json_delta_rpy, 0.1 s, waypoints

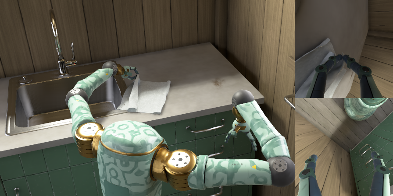R 302 -257 987, 0 0 -100, 0 100 0, 83, tips 0 -50 96, 0 49 97. L 629 355 958, 83 -22 -51, 49 -14 86, 0, tips 0 3 98, 0 -7 98. Camera -764 -604 1856, 71 47 -52, 51 -86 -7

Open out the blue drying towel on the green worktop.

{"right": {"position": {"x": 0.2, "y": 0.1, "z": 0.0}, "rotation": {"roll": 0.0, "pitch": -0.1, "yaw": 0.0}}, "left": {"position": {"x": 3.1, "y": 2.9, "z": -6.7}, "rotation": {"roll": -0.1, "pitch": 1.7, "yaw": 11.2}, "thumb": {"thumb_x": 0.0, "thumb_y": -14.9, "thumb_z": -8.3}, "index": {"index_x": 0.0, "index_y": 22.1, "index_z": -11.9}}}
